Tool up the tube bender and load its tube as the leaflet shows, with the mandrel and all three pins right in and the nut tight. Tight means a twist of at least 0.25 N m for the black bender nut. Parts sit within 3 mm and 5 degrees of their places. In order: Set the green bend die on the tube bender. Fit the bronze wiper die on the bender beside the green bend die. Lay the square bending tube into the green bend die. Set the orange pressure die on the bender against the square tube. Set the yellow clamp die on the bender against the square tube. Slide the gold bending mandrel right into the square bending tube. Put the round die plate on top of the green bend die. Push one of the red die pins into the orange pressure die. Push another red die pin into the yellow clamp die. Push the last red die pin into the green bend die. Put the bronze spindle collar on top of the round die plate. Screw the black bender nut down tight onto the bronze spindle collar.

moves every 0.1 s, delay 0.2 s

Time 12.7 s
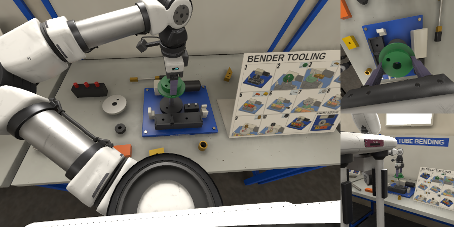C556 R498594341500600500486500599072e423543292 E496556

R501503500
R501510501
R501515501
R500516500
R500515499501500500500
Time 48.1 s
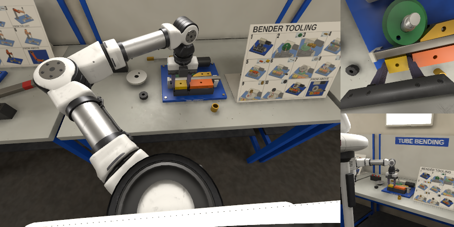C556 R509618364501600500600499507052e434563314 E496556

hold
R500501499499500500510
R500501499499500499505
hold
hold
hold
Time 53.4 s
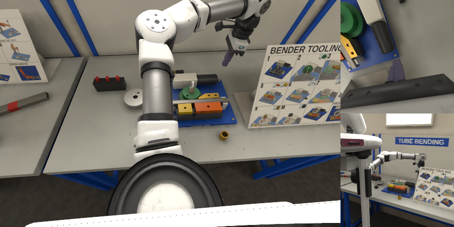C556 R558605384487599499496501600000e490548335 E496556

R527509495499463502500
R529509492499463502500
R530510490498462502500
R531510486498462502500
R530509483498462501500
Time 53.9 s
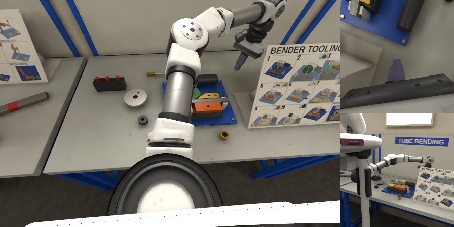C556 R574610382486598487433500574000e509553336 E496556

R528508481497462501500
R525510481497463500500
R522517484498471500500
R516523488498479500500
R509527493499489500500
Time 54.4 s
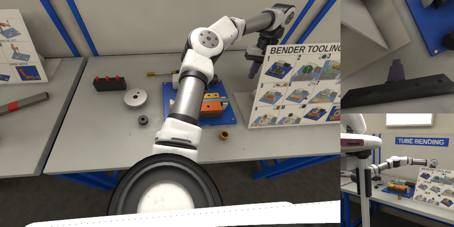C556 R589616373497597476401500514000e517557335 E496556

R503526498
R500516500
hold
hold
hold
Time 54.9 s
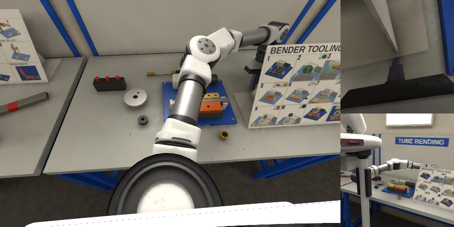C556 R593627369501597474400500494000e517562336 E496556

hold
hold
R500500499
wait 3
R497500491500499500500
R494500481500497500500
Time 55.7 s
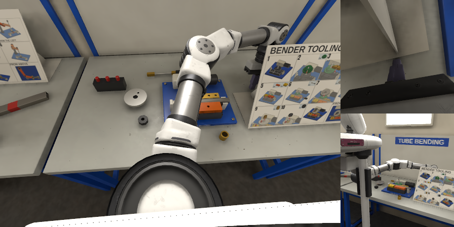C556 R593627369501597474400500494000e516562337 E496556

R494500476500495499500e477487502
R496500475499493499500e480488501
R496500474499492500500
R496500474500492500500
R497500474500492500500
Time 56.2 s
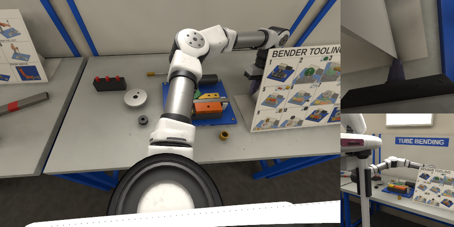C556 R591627360504597474401501488000e508558337 E496556

R498500474500492500500
R500500474500493500500
R500500475499493500500
R500500476499493500500
R500500479500493500500
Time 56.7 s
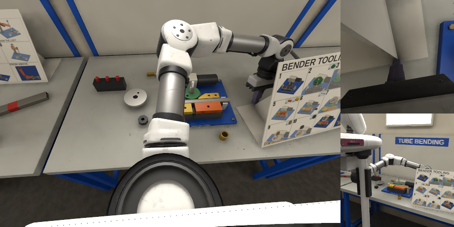C556 R590627346507597476404500473000e500553337 E496556

R500500487
hold
R500500500
hold
R500497500
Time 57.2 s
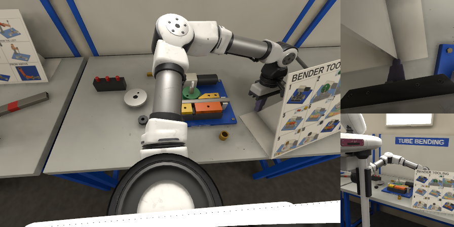C556 R590627338509597476406500465000e498550336 E496556

R497486501
R493473504500501500534
R481465510500505500500e481492497
R468465517501512501500e473500499
R454474524503522501500e469502499
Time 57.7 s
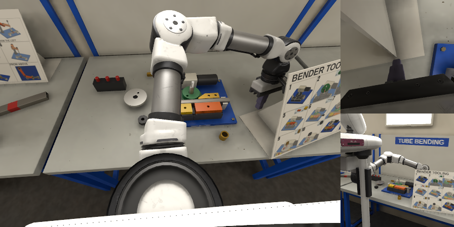C556 R588622338509597476406500465000e496547335 E496556

R446484529504530501500
R441493531504532501500
R440498532504531501500
R440500533504530500500
R440500533504530500500
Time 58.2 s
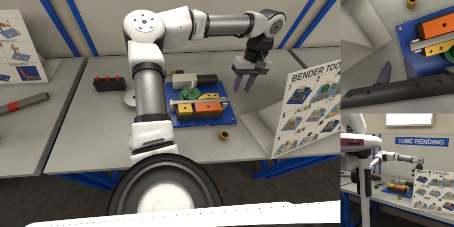C556 R565610351500598479400501505034e480547334 E496556

R440500533504530499500
R441500533504529498500
R441500532504529498500
R441500532503530498500
R442499532503530498500
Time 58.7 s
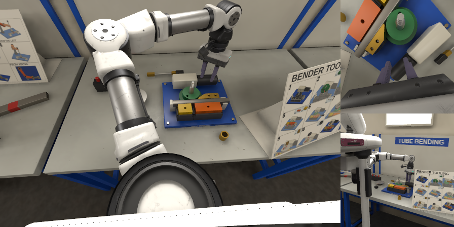C556 R533610368494599489418501557034e460550328 E496556

R442499532502529497500e474503484
R442500532502530497500
R443502532502530497500
R449510528501528497500
R457519523501524497500
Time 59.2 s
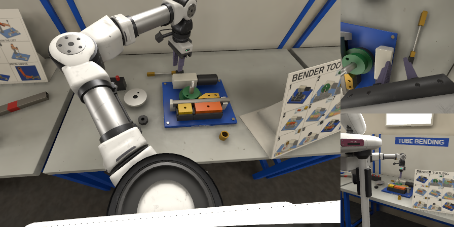C556 R502609386496600497459501591034e444553320 E496556

R473525515501515498500
R486526508
R496517503500501501500
R499506501
hold
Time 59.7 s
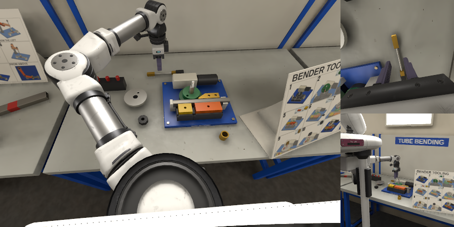C556 R484619396500600500492500600034e438562318 E496556

hold
R500510501500501500500
R501520502
R501524501500501499500
R500521500
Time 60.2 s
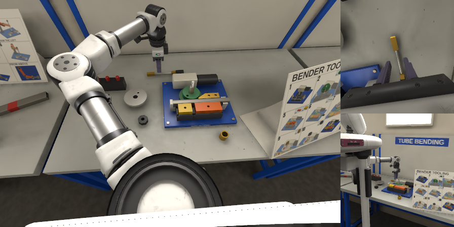C556 R483621396499600500492500600034e439563318 E496556

R500513500
hold
hold
R500500500500500500466
hold
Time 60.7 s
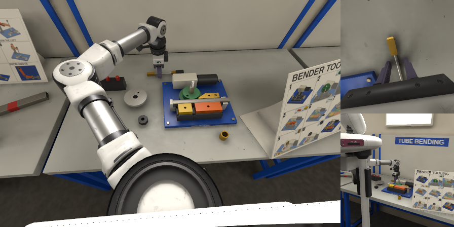C556 R484630397500600500493500600034e438567319 E496556

R500500500
hold
hold
hold
hold
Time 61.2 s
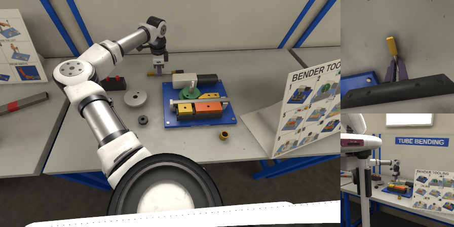C556 R484630397500600500493500600008e438567319 E496556

hold
R500489500
R501477499
R509464495
R519459489
R533463482500500500500
R544473475
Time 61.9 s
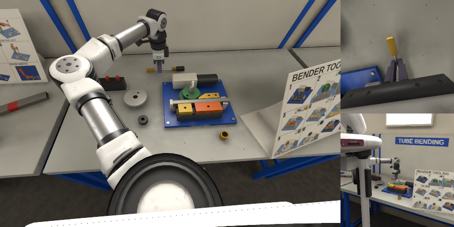C556 R485622396500600500493500600007e439563318 E496556

R551485471
R554493470
R555498470
R555499469
R554500469
